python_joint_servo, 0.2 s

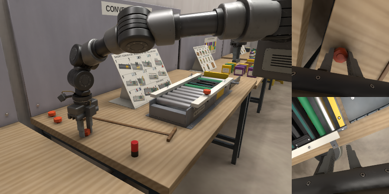R joints 126 51 -120 130 -75 16 -15, 410 -340 1047, 0 0 -100, 0 -100 0, 30. L joints 86 51 -118 49 -63 18 -68, 540 613 836, 0 0 -100, 33 -94 0, 30. Torso joints 754. Base. Camera -114 916 1214, 69 -65 -33, -69 -73 1
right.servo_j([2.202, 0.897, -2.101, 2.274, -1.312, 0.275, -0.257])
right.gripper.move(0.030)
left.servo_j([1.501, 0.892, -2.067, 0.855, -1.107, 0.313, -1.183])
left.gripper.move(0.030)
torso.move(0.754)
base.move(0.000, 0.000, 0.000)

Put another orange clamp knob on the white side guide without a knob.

right.servo_j([2.203, 0.899, -2.101, 2.276, -1.312, 0.275, -0.257])
left.servo_j([1.549, 0.912, -2.062, 0.900, -1.147, 0.294, -1.178])
left.gripper.move(0.000)
